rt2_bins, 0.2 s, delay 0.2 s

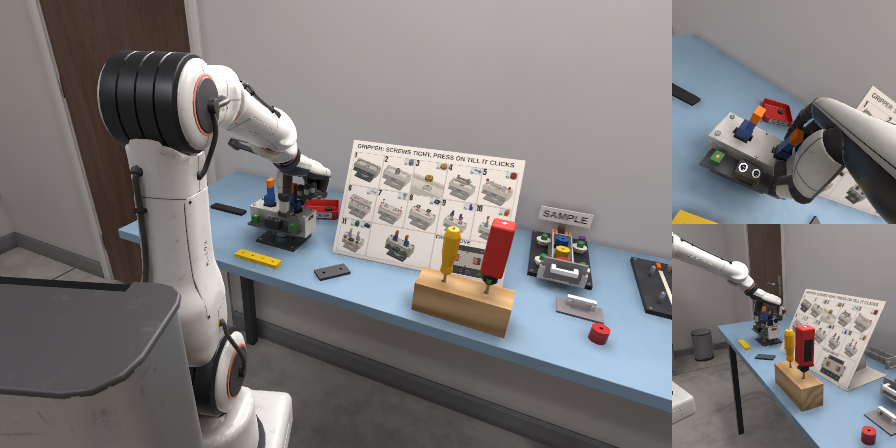R 630 -51 918, 10 4 -99, 91 -40 7, 23, tips 24 35 155, 24 95 156, 9 62 97, -14 58 85, -31 57 76. Base. Camera -353 -218 1391, 89 6 -46, 8 -100 2

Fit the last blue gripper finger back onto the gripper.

0 128 128 128 128 128 128 219 128 129 128 128 128 128 128 128 129 128 128 130 128 128 129 128 128 128
